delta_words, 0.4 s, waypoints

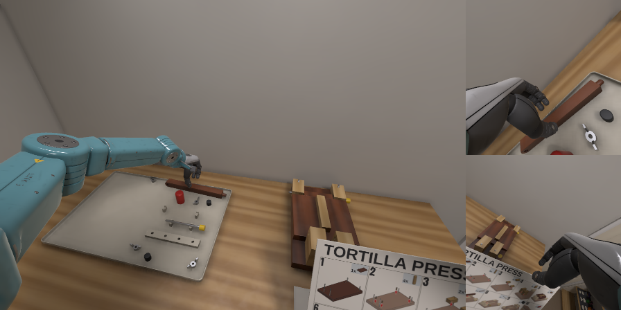R 354 203 152, 0 100 0, 47 0 89, 7, tips 15 31 124, 15 63 125, 7 44 74. L -151 547 628, 0 100 0, -29 0 -96, 37, tips 15 -19 124, 23 -71 125, 6 -70 125. Base. Head 28 35. Camera 608, 0 57 82, 100 0 0

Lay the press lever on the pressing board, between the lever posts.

R right 0 open 1i500500500m500500500 L right 1 down 1 tipaway 0 close 4t500496500i501500500m500499500
